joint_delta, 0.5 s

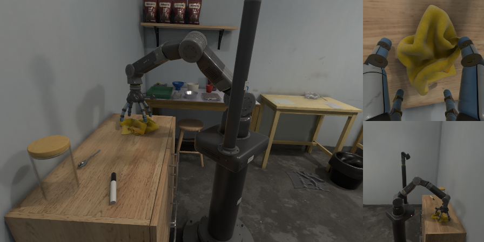R joints -58 41 -39 86 -146 -69 101, 464 302 858, -11 9 -99, 2 100 8, 150, tips 0 -91 145, 94 0 143, 0 87 146, -86 0 147. Camera -405 785 1258, 66 -64 -39, -68 -73 4

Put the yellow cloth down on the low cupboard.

R488448468441465400535500t500505502i492500504m500499500r499500500
